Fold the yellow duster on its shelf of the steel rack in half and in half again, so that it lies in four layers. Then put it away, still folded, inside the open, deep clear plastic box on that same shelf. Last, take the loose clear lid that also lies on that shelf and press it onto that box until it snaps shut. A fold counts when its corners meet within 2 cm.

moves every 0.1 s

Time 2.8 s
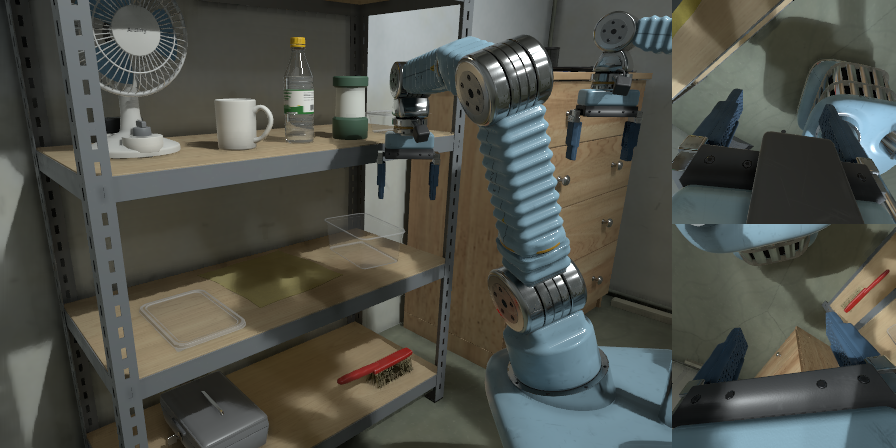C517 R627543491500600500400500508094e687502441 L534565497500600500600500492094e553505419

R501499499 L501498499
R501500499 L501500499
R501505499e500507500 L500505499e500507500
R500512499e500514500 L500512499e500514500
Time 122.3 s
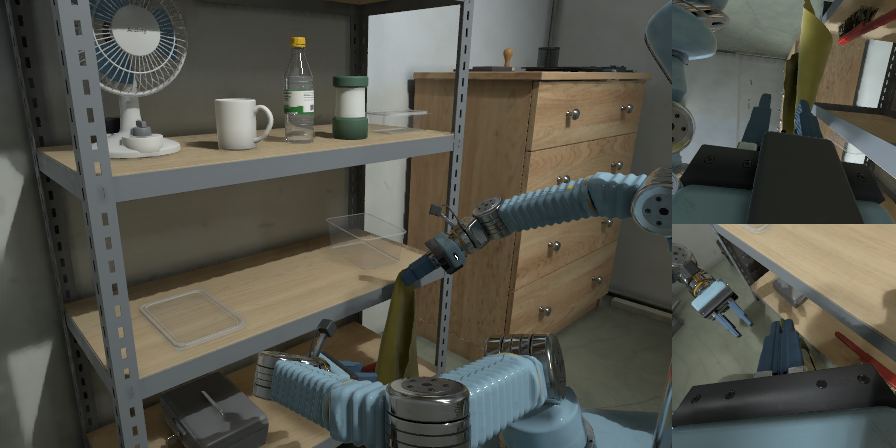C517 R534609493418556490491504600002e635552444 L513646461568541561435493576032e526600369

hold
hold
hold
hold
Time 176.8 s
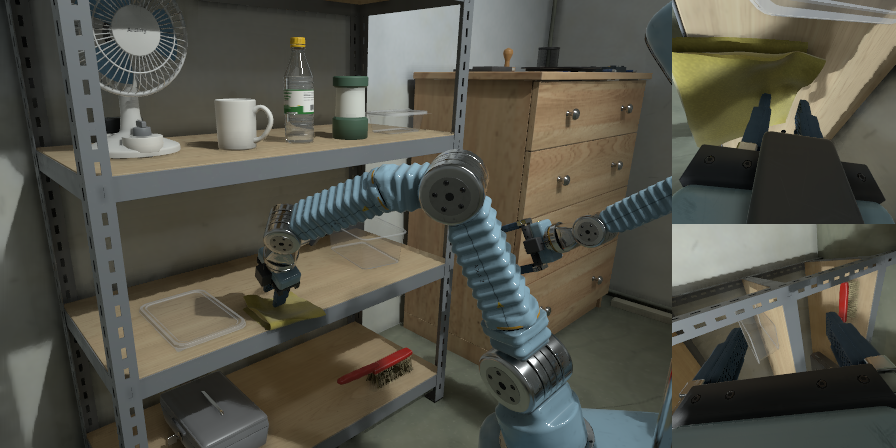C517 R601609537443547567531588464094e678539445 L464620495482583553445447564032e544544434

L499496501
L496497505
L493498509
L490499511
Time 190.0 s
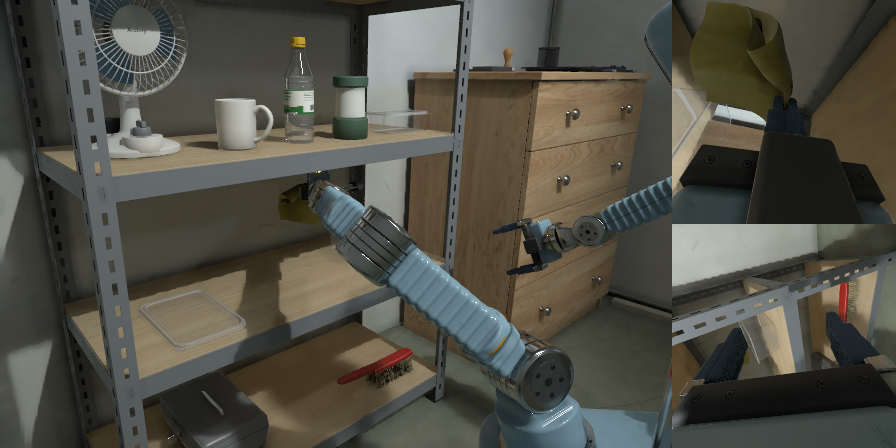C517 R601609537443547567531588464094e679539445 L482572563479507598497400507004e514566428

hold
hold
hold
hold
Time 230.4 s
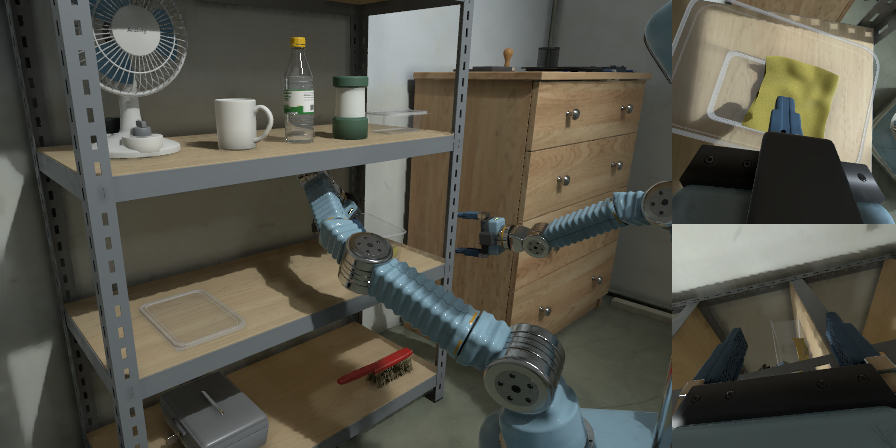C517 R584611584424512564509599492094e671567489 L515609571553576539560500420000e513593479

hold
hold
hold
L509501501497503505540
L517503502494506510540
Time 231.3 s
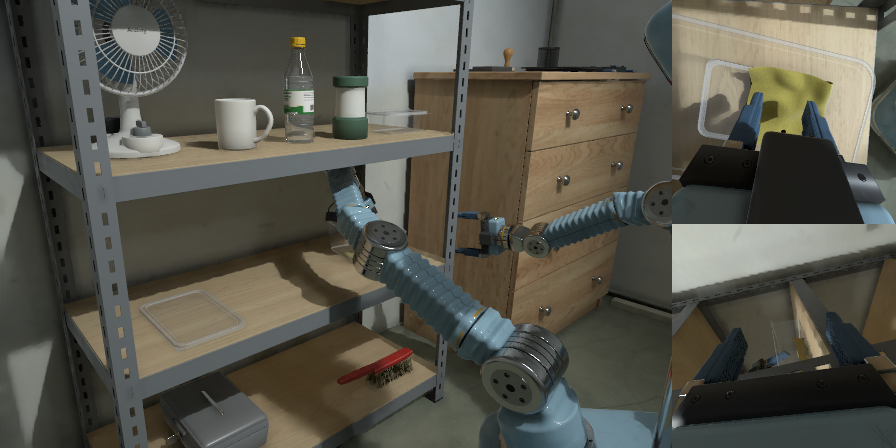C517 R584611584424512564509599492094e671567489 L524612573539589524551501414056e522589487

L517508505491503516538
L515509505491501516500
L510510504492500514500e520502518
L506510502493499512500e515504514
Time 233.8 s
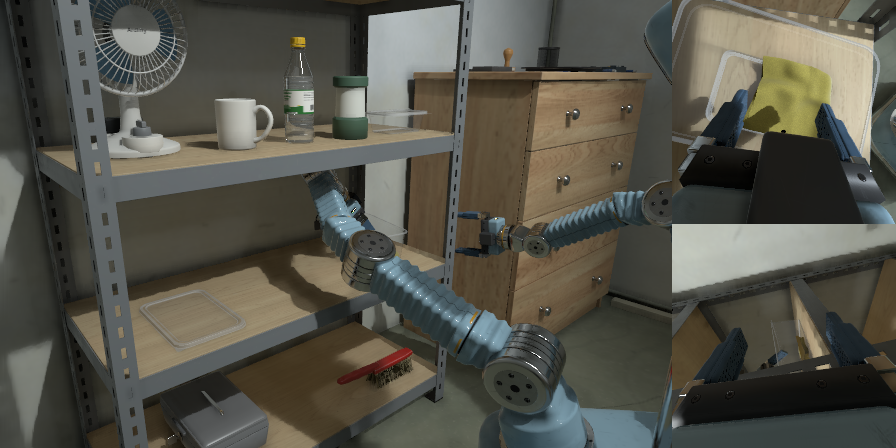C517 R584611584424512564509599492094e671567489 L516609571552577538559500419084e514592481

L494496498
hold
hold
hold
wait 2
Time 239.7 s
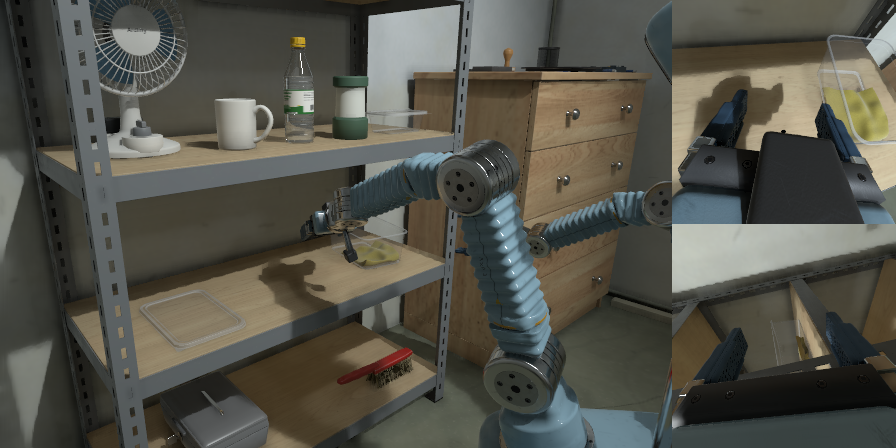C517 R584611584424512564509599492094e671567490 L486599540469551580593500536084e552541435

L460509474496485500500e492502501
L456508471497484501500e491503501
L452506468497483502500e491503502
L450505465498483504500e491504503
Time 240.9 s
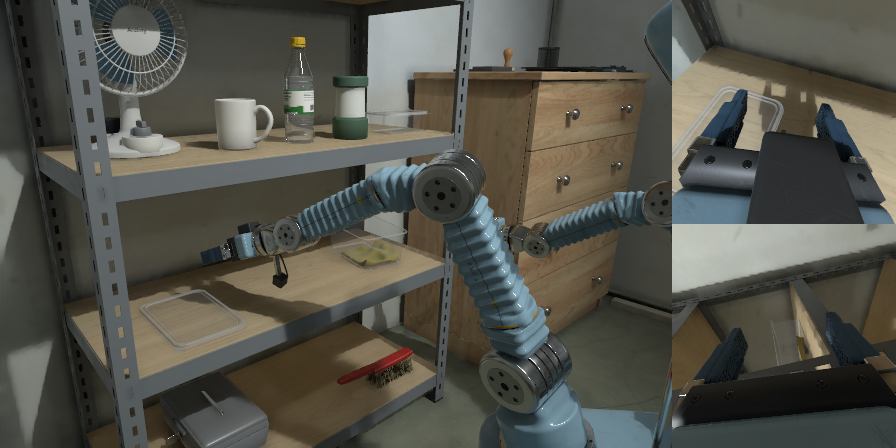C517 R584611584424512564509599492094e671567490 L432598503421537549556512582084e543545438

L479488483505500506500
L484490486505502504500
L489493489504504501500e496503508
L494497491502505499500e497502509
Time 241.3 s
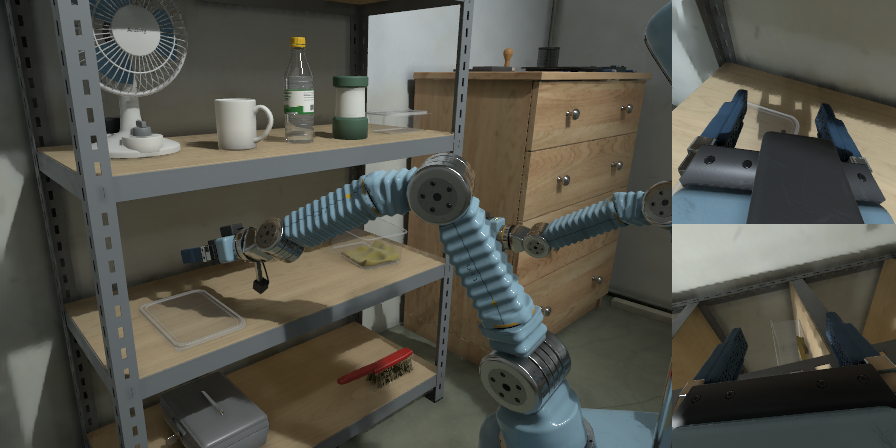C517 R584611584424512564509599492094e671567490 L424595497420530553557509581084e540546440

L498499493501506497500e498502509
L499504489499505495500e498502508
L502507490498504493500e498502507
L504507489498503492500e499501506
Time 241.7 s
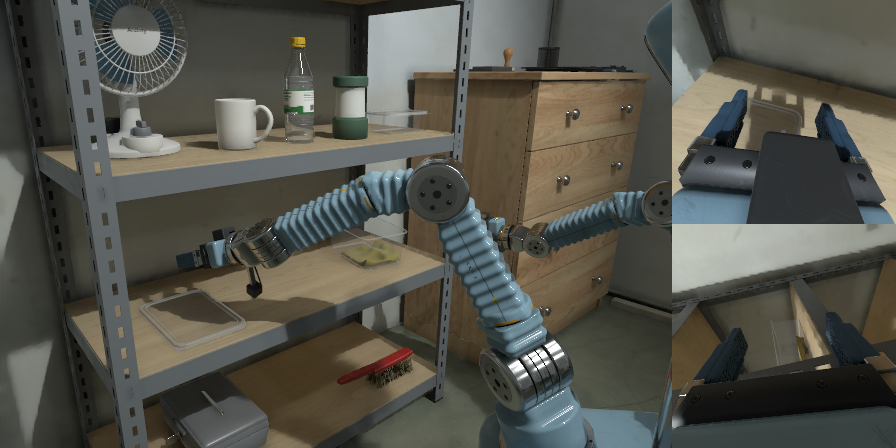C517 R584611584424512564509599492094e671567490 L424597494427535558564506577084e540546443

L504509488497503492500e499501506
L505509488496502492500e499502506
L504508488496501492500e500501506
L504507489497500493500e500501505
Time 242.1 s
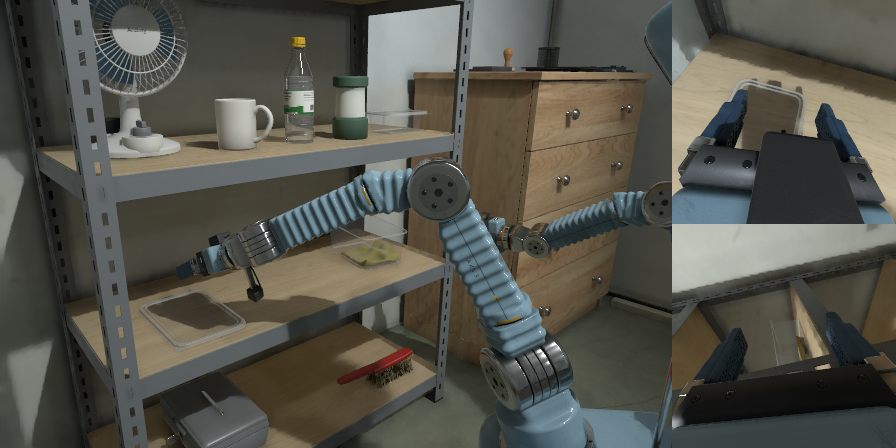C517 R584611584424512564509599492094e671567490 L426601490433546559567502574084e540547444

L504506489497499494500e500501505
L504504493498499495500e500501504
L502501495498500497500
L501499497499500499500
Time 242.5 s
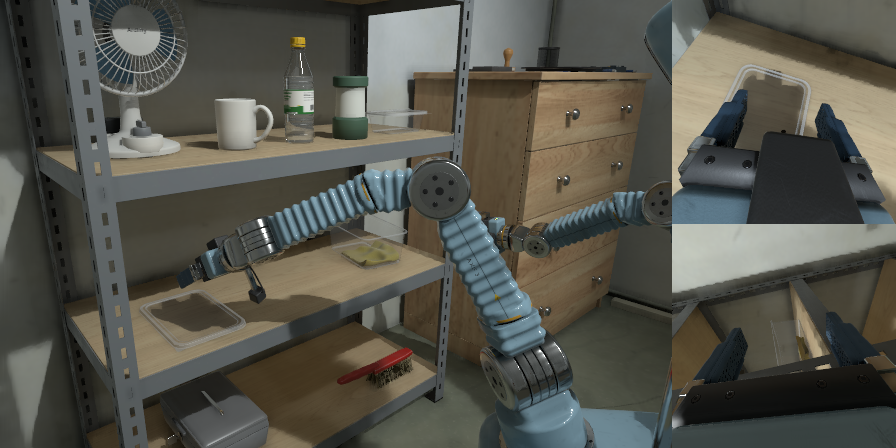C517 R584611584424512564509599492094e671567490 L427604486436553556566500575084e540547445

hold
L501498499
hold
hold
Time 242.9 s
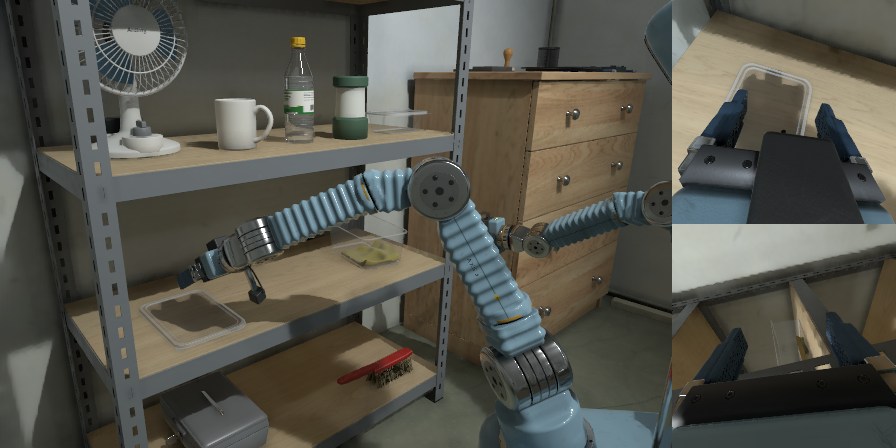C517 R584611584424512564509599492094e671567490 L427604486436553556566500575084e540547445

L498512490493506493500
L496527480486511487500
L496537478485511485500
L498531483489508489500
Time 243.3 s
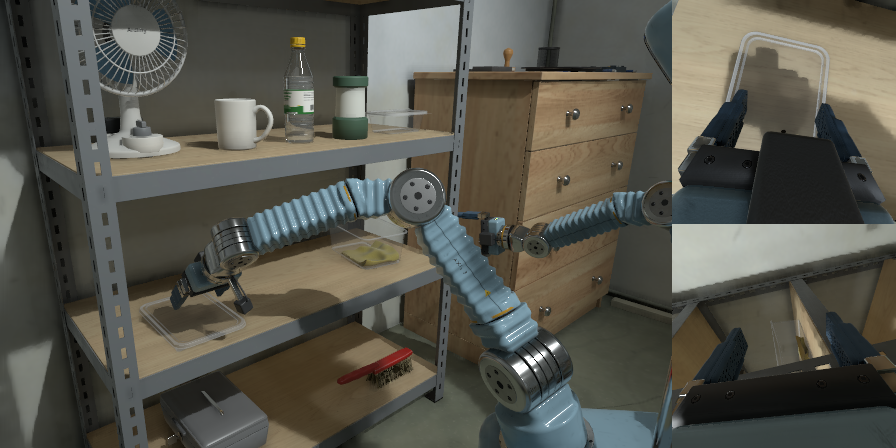C517 R584611584424512564509599492094e671567490 L425615479453571553575500566084e532555457

L499523490494504494500
L500516495
L501509499
L502505499500500500500
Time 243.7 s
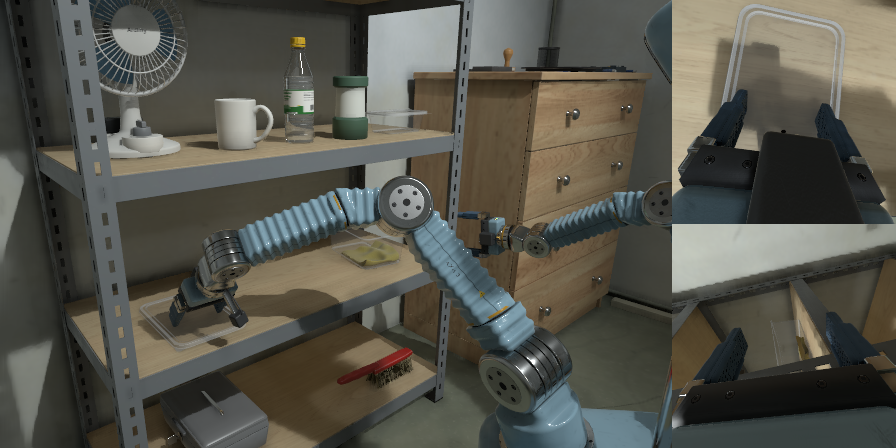C517 R584611584424512564509599492094e671567490 L425622478457574551577500564084e528559460

L507501492
L514500483
L518500478
L519500478
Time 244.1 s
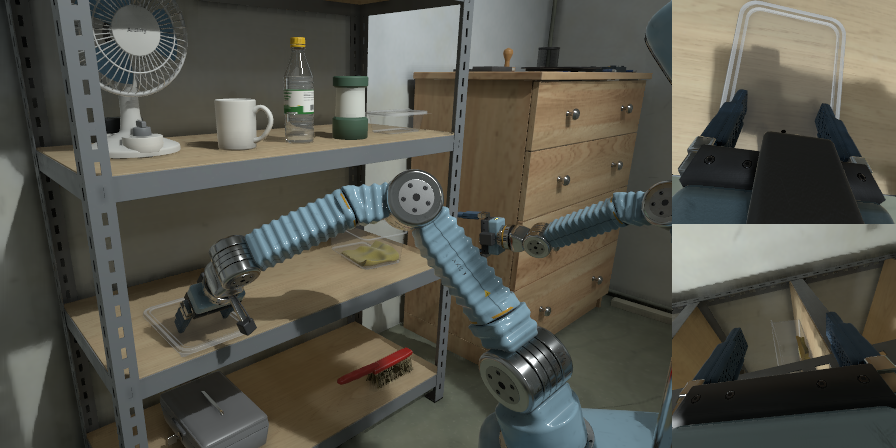C517 R584611584424512564509599492094e671567490 L431622471456574552577500564084e531555456

L519500479499499499500
L519500479
L519500478
L518498479499500500460
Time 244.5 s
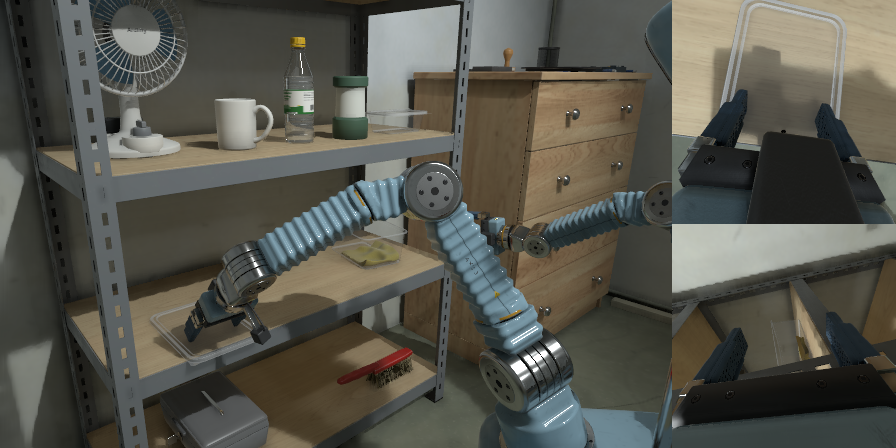C517 R584611584424512564509599492094e671567490 L438622463456574551576500565084e536549448

L515491483500500500460
L511483487502500501460
L512477485505500504471e520490430
L514478483507500506500e523494430
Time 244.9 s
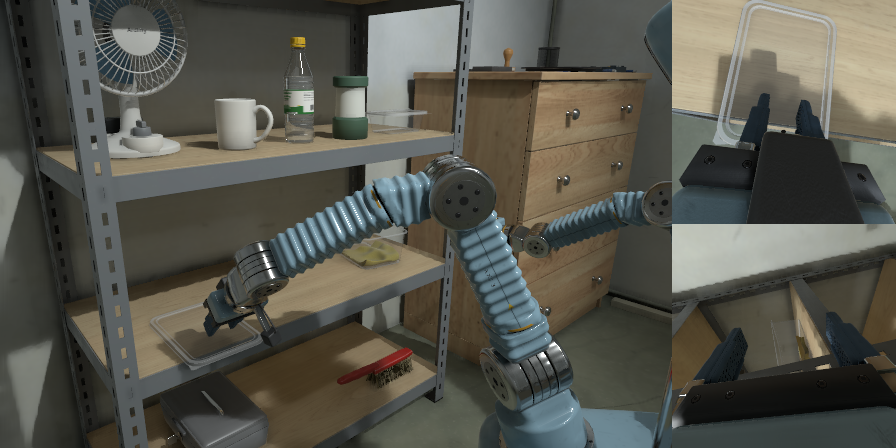C517 R584611584424512564509599492094e671567490 L443616457453570554576500565034e543544427

L511482487505500505500e518498458
hold
hold
hold
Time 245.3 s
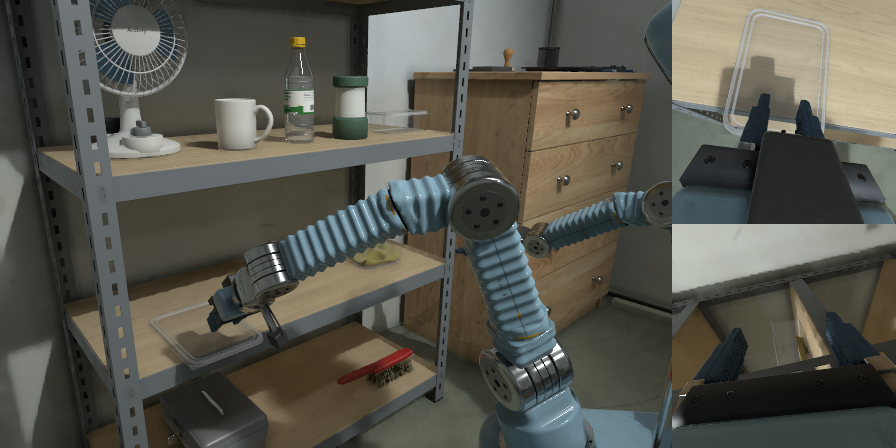C517 R584611585424512564509599492094e671567490 L445614455452567556576500565034e547544417

hold
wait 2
L505500494510494496500
L509501489519488491500
L511502486525485489500e507506468
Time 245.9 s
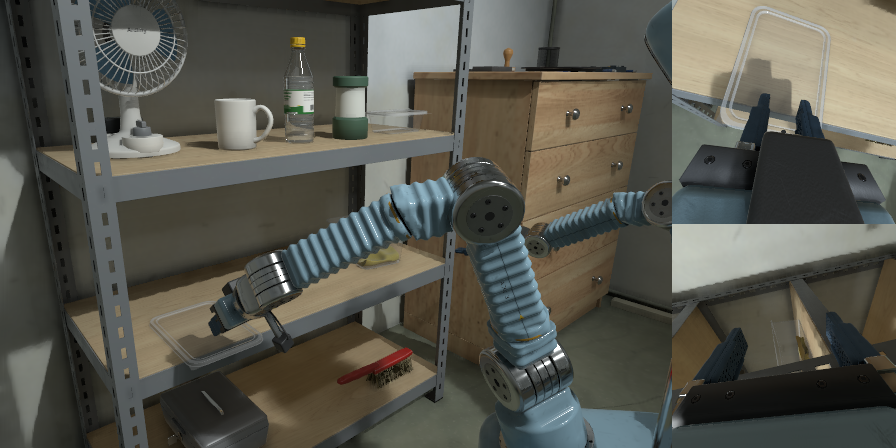C517 R584611584424512564509599492094e671567490 L447614453451562561570487570034e548544413

L511502488525486489500e507508464
L511502487524486490500
L510502487524486489500
L509503488525487489500
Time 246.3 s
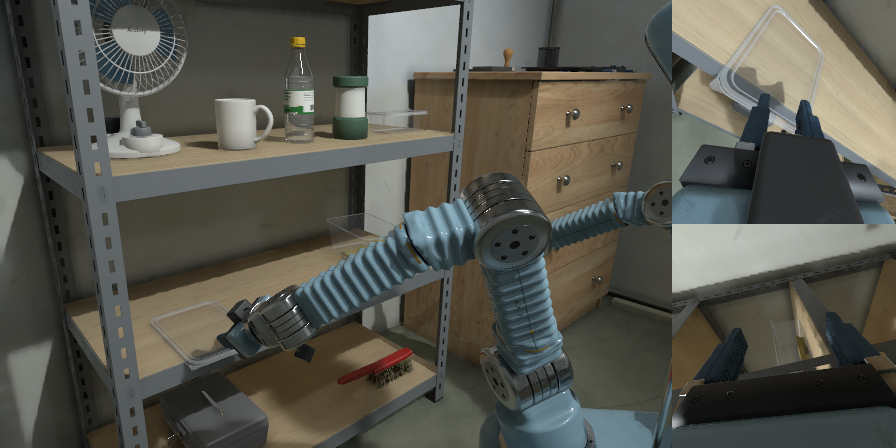C517 R584611584424512564509599492094e671567490 L451616448446547569550453572034e552548398

L508503490525488489500
L507504491525490489500e503522462
L506505492525491489500
L504507494526492488500
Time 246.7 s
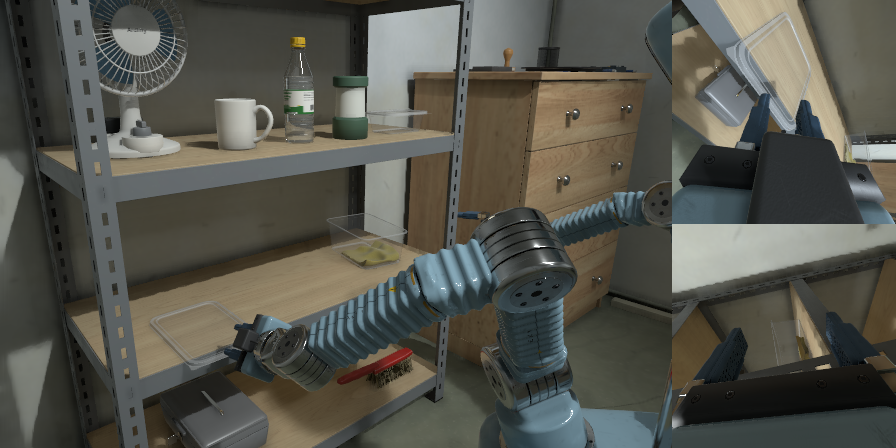C517 R584611584424512564509599492094e671567490 L453618444441531575530423556034e553556383

L504508496527493488500
L502509497527494488500
L502509498527495488500
L501509498527495489500
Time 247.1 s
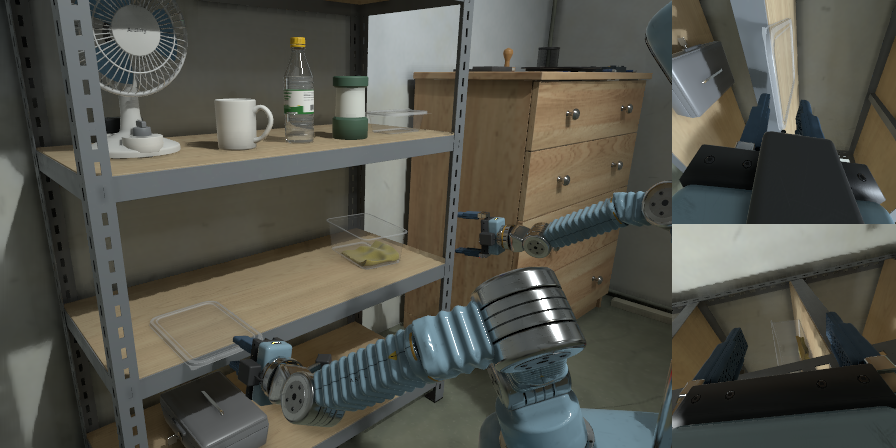C517 R584611584424512564509599492094e671567490 L454622443438512577511403524034e551570370

L501509498525495489500
L500505499516497493500
hold
L501499500501500500500
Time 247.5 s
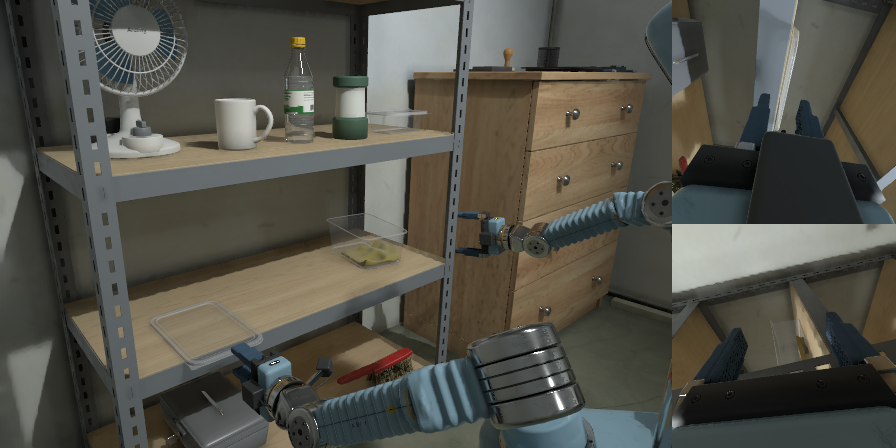C517 R584611584424512564509599492094e671567490 L454625443435500576500400500034e549580364

hold
hold
L494498507
L487498514
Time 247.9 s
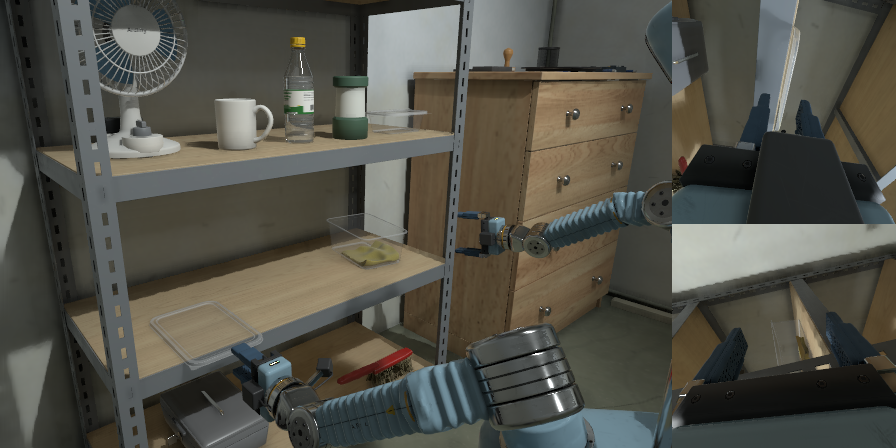C517 R584611584424512564509599492094e671567490 L454625444435500576500400500034e548580364

L484498518
L485498517
L491498511
hold
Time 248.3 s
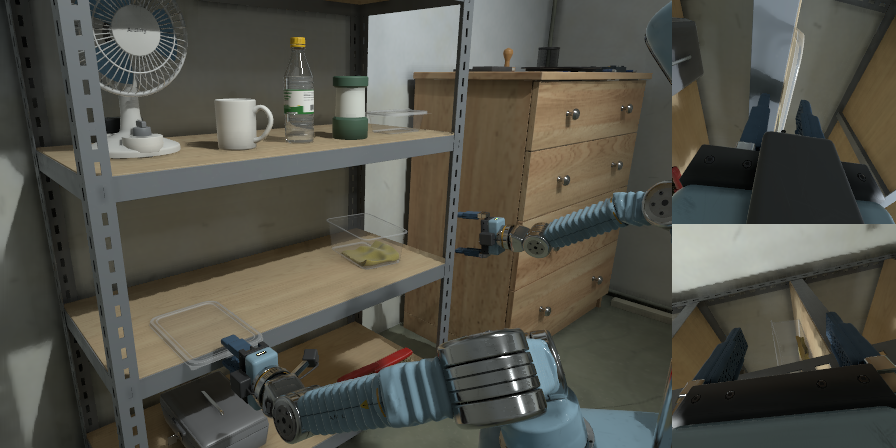C517 R584611584424512564509599492094e671567490 L448626450435500576500400500034e541582366

hold
L500498499500500500466
hold
hold
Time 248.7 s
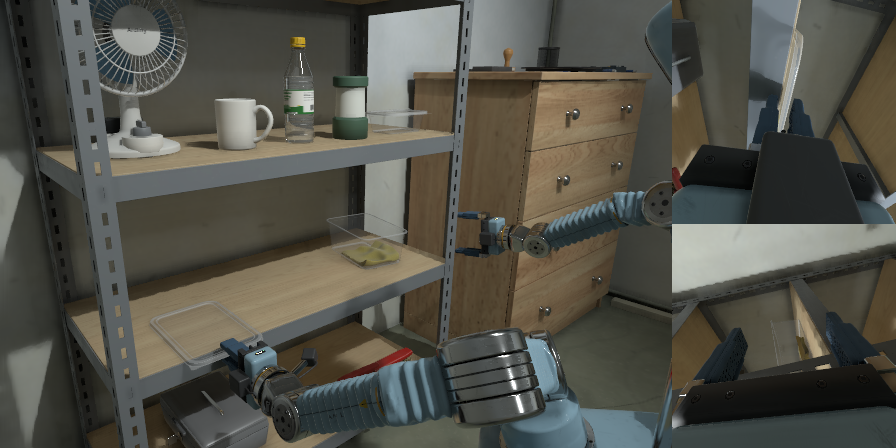C517 R584611584424512564509599492094e671567490 L447625450435500576500400500010e541582366

hold
hold
hold
L501498500500500500500
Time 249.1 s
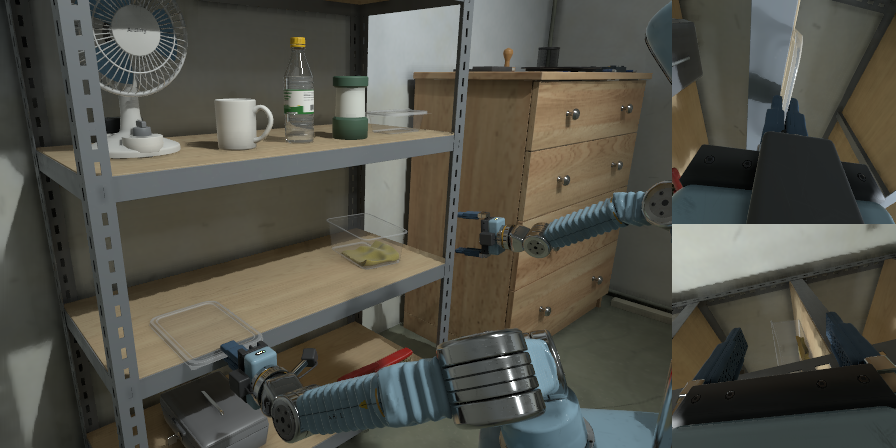C517 R584611584424512564509599492094e671567490 L447625450435500576500400500006e541582366

hold
L500496501
L498486508
L497475517
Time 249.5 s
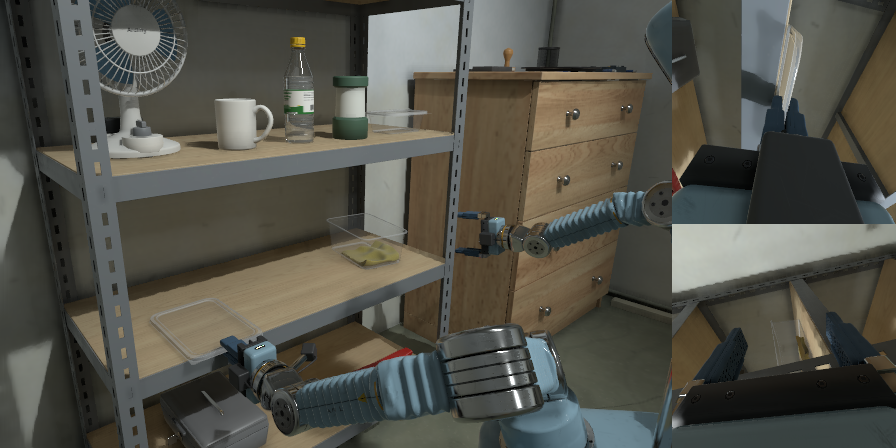C517 R584611584424512564509599492094e671567490 L447622453435500576500400500006e541581367

L499470525
L502471531
L508473538500501501500
L514476543500502501500
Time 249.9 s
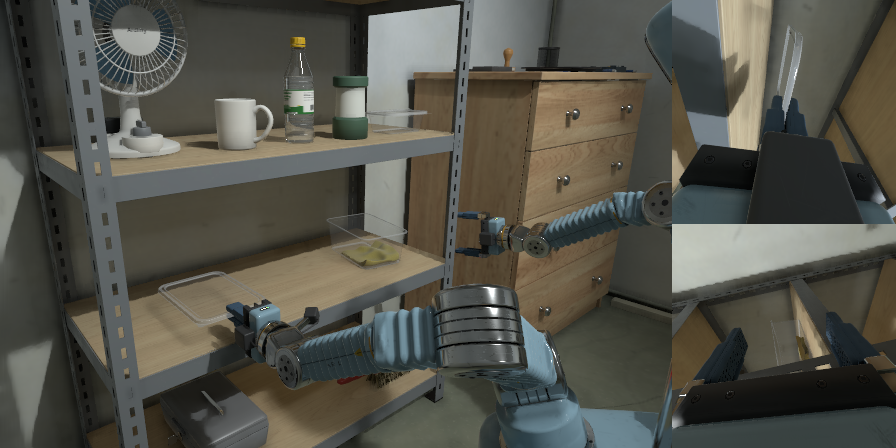C517 R584611584424512564509599492094e671567490 L449611467436500576500400500006e539573374

L518478547501502500500e494472531
L519478549501502500500e495470537
L520478551500502500500e497470540
L520479549500502500500e499474539
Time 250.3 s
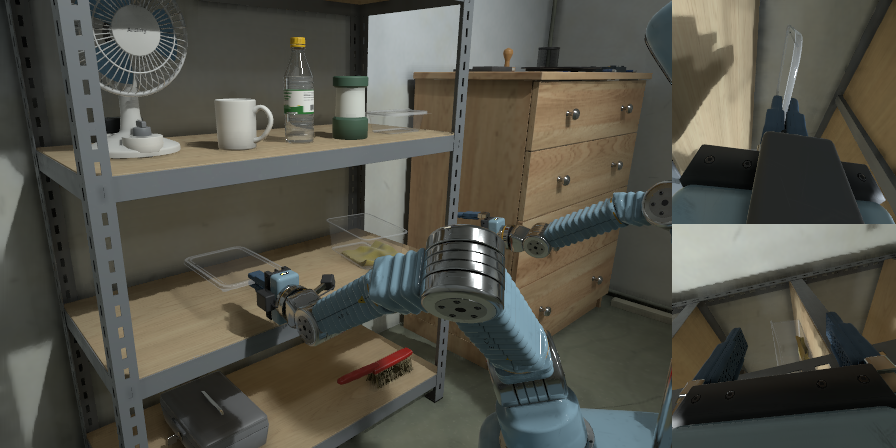C517 R584611584424512564509599492094e671567490 L456603487438500578500400500006e538561388

L521479549500503500500e500476539
L523480548500503501500
L528483546500503501500
L533487542501503500500
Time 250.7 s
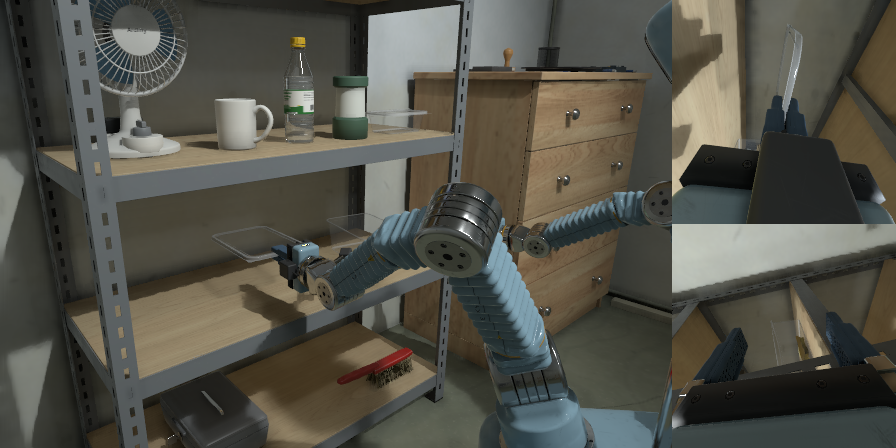C517 R584611584424512564509599492094e671567490 L467596507441500581500400501006e539552404

L538491538501503500500
L543494536500503500500
L546496536500503500500
L546496535500504500500
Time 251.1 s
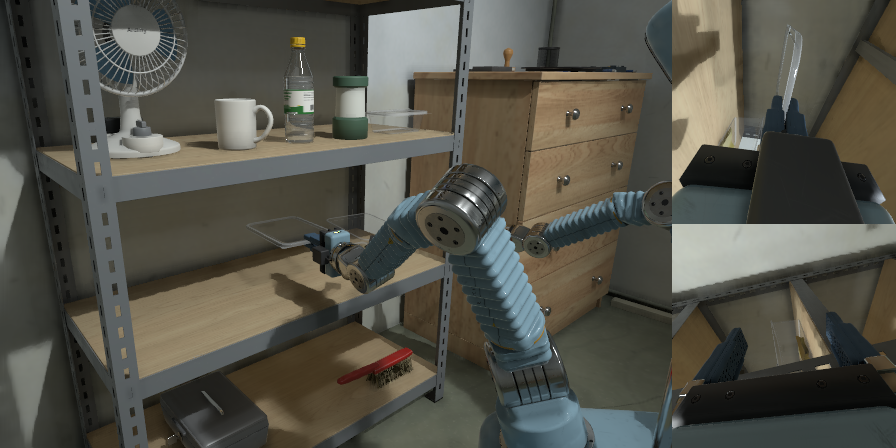C517 R584611584424512564509599492094e671567490 L484595522444501583500400500006e542547413

L546496535500504500500
L547496536500504500500
L546496535500504500500
L545496534499504500500
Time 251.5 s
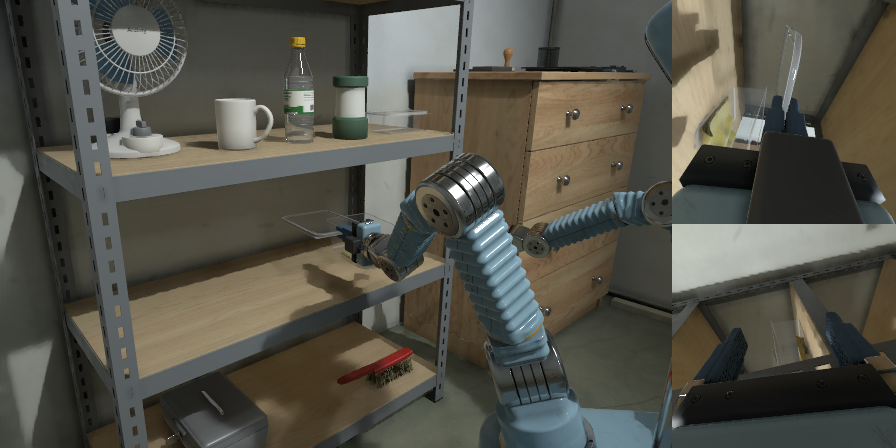C517 R584611584424512564509599492094e671567490 L503594537449501586499400501006e543545422

L543497532
L541498530499502500500
L539499526
L536500523499501499500
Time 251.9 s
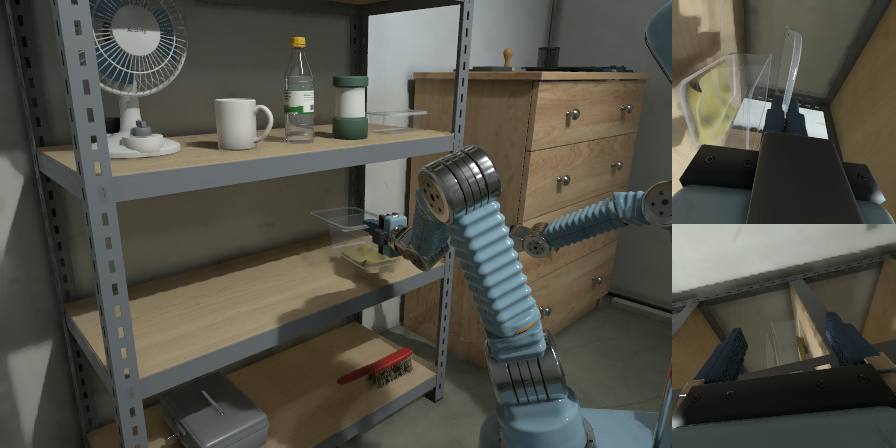C517 R584611584424512564509599492094e671567490 L519595549450503587499400503006e545543433

L535501522
L532501520499500499500
L521500512
L509499504
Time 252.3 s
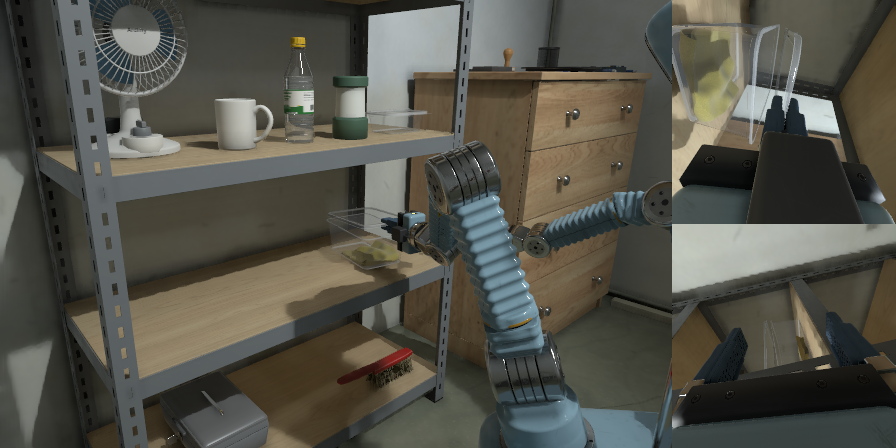C517 R584611584424512564509599492094e671567490 L530596555450505587498400504006e549542443

hold
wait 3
L500497500
hold
hold
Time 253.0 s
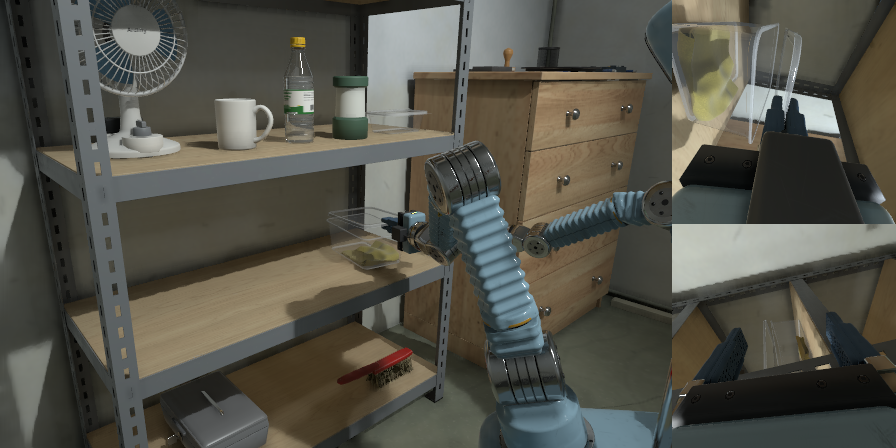C517 R584611584424512564509599492094e671567490 L530595556451505587498400504006e549542443

hold
L499502501499498499500
L497505502498496499500
hold
L500500500
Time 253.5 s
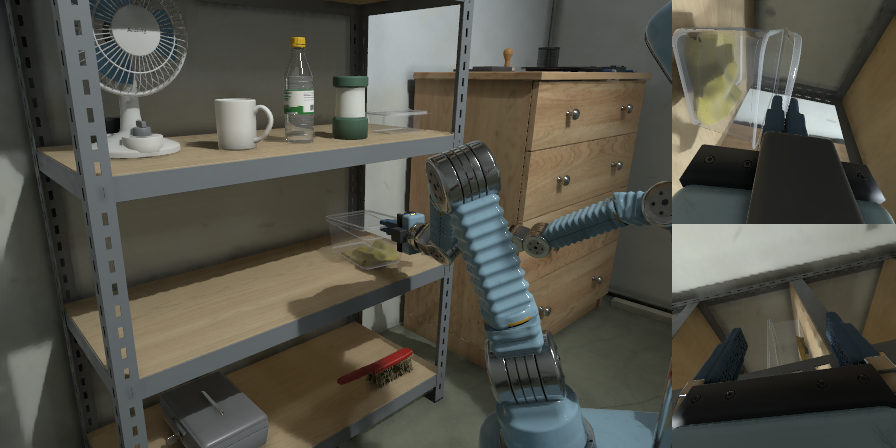C517 R584611585424512564509599492094e671567490 L529597556448507585496400506006e549542445

L501498499500499500500
hold
L501498499500500500500
L500500500
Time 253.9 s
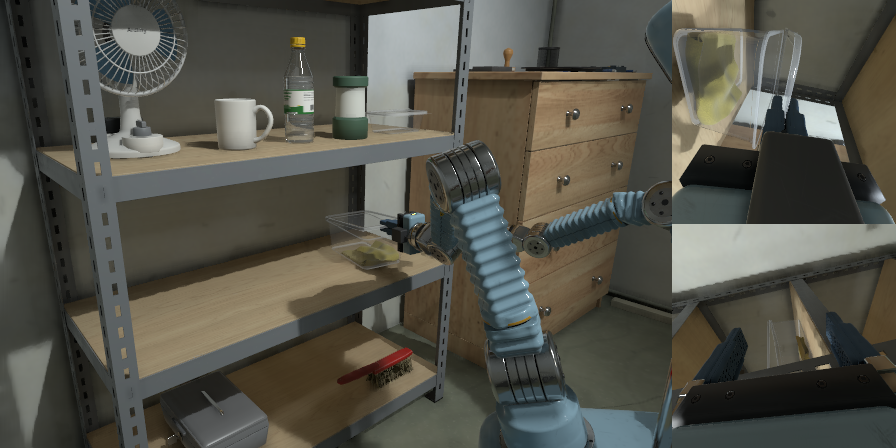C517 R584611584424512564509599492094e671567490 L529597556447507585496400506006e549542445

L500502500
L500503500
L501503500
L501502499500500500511
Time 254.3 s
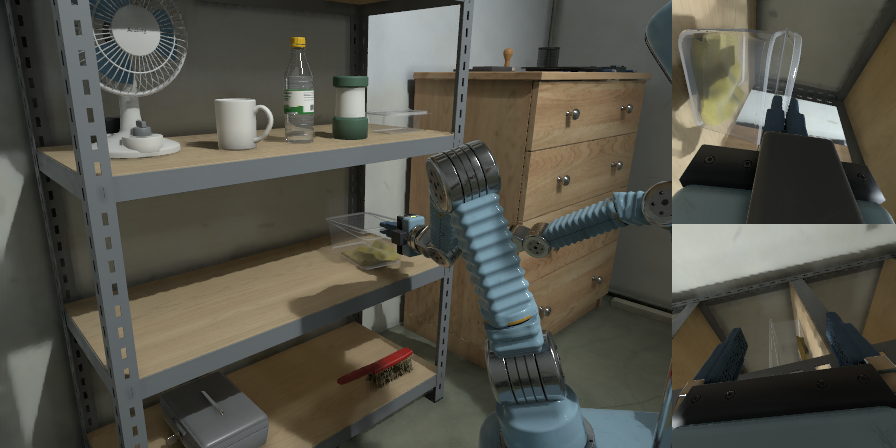C517 R584611584424512564509599492094e671567490 L529599556447507585496400506006e550542447

L501499499
L500497499
L500495500
L502496496
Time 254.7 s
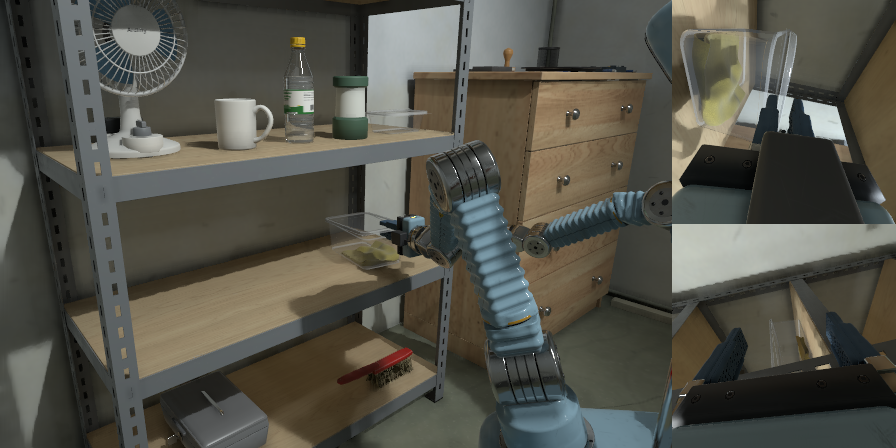C517 R584611584424512564509599492094e671567490 L529599556447507585496400506017e550542447

L506497490
L509498486
L510497485
L507498487
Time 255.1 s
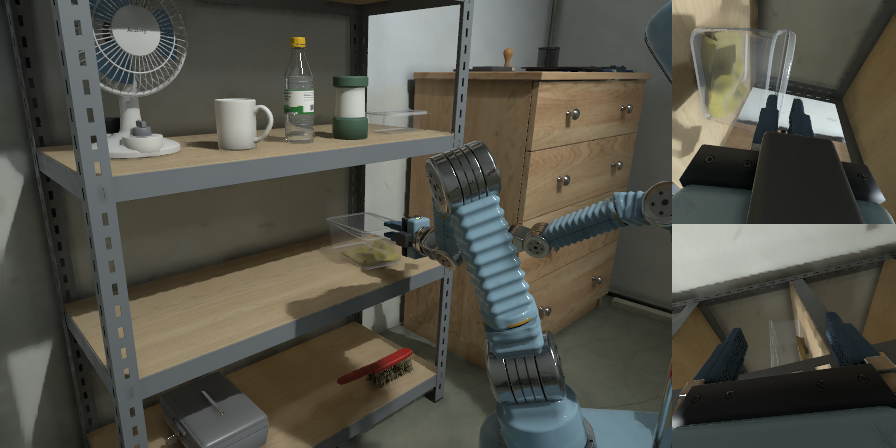C517 R584611584424512564509599492094e671567490 L532598552447507585496400506017e549542442

hold
L501498498
hold
hold
L500486501492502501483
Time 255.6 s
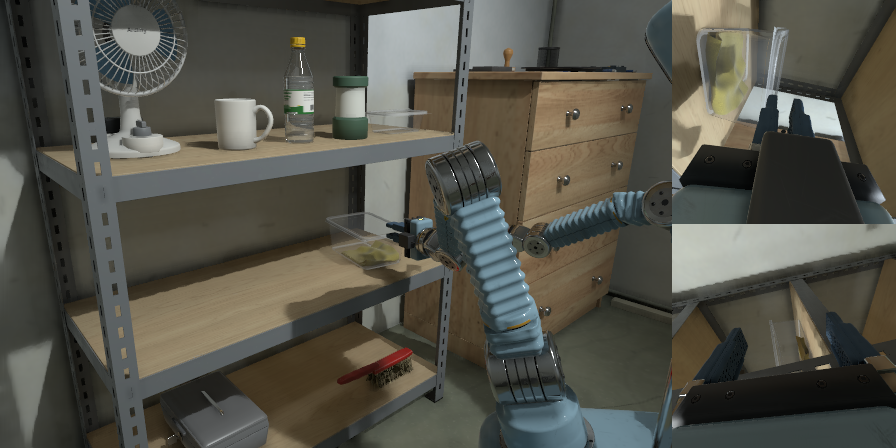C517 R584611584424512564509599492094e671567490 L532599550447507585496400506017e548542441

L500476502485505503500
L499475505482508509500
L497484510481508515500
L494491513480508519500
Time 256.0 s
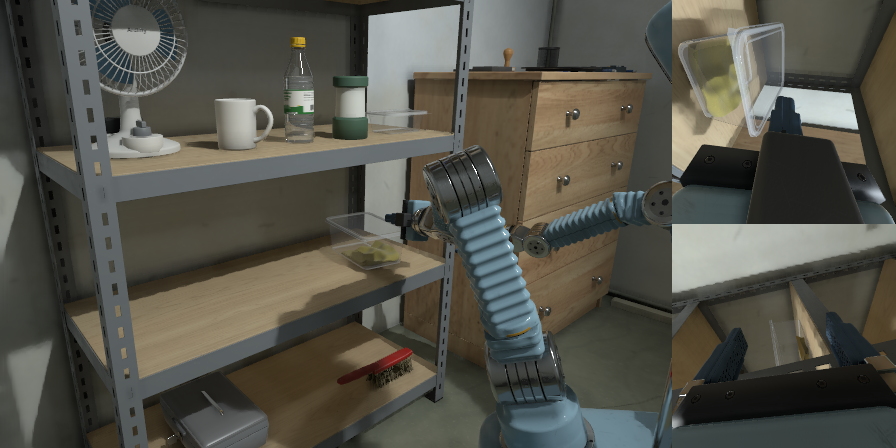C517 R584611584424512564509599492094e671567490 L532591553453521585509405529000e546543432

L493493514481508520500
L492494514481508521500
L492495515482508522500
L492497514482508522500
